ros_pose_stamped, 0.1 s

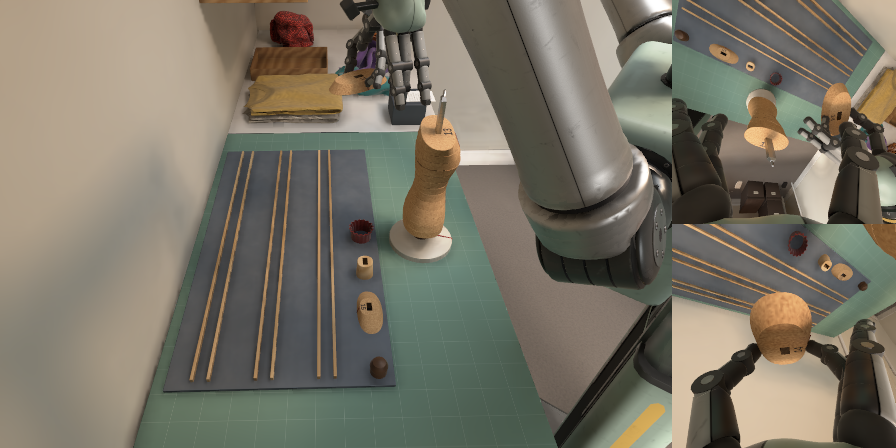R 581 -47 1184, 12 53 -84, -95 31 6, 50, tips 0 -35 145, 23 85 143, 0 32 146, -23 81 144. L 469 56 1259, 23 -8 -97, 85 -47 24, 126, tips 0 76 145, 23 -102 130, 0 -74 147, -23 -102 129. Base. Camera 85 694 1575, 45 -59 -67, -80 -60 0
right_pose: {position: {x: 0.5810, y: -0.0470, z: 1.1838}, orientation: {x: -0.556, y: 0.780, z: 0.191, w: 0.213}}
right_gripper: {position: 0.0498}
right_thumb: {thumb_x: 0.0000, thumb_y: -0.0351, thumb_z: 0.1445}
right_index: {index_x: 0.0230, index_y: 0.0848, index_z: 0.1426}
right_middle: {middle_x: 0.0000, middle_y: 0.0323, middle_z: 0.1462}
right_ring: {ring_x: -0.0230, ring_y: 0.0807, ring_z: 0.1443}
left_pose: {position: {x: 0.4688, y: 0.0558, z: 1.2586}, orientation: {x: 0.854, y: 0.506, z: 0.077, w: 0.093}}
left_gripper: {position: 0.1261}
left_thumb: {thumb_x: 0.0000, thumb_y: 0.0759, thumb_z: 0.1448}
left_index: {index_x: 0.0230, index_y: -0.1021, index_z: 0.1295}
left_middle: {middle_x: 0.0000, middle_y: -0.0739, middle_z: 0.1466}
left_ring: {ring_x: -0.0230, ring_y: -0.1025, ring_z: 0.1291}
base: {forward: 0.0000, left: 0.0000, turn_left: 0.000}

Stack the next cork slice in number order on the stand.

right_pose: {position: {x: 0.5641, y: -0.0492, z: 1.2090}, orientation: {x: -0.615, y: 0.735, z: 0.207, w: 0.197}}
right_gripper: {position: 0.0350}
right_thumb: {thumb_x: 0.0000, thumb_y: -0.0180, thumb_z: 0.1407}
right_index: {index_x: 0.0230, index_y: 0.0890, index_z: 0.1398}
right_middle: {middle_x: 0.0000, middle_y: 0.0074, middle_z: 0.1393}
right_ring: {ring_x: -0.0230, ring_y: 0.0804, ring_z: 0.1444}
left_pose: {position: {x: 0.4687, y: 0.0559, z: 1.2586}, orientation: {x: 0.854, y: 0.506, z: 0.077, w: 0.092}}
left_thumb: {thumb_x: 0.0000, thumb_y: 0.0757, thumb_z: 0.1448}
left_index: {index_x: 0.0230, index_y: -0.1024, index_z: 0.1293}
left_ring: {ring_x: -0.0230, ring_y: -0.1021, ring_z: 0.1296}
base: {forward: 0.0001, left: 0.0002, turn_left: 0.000}
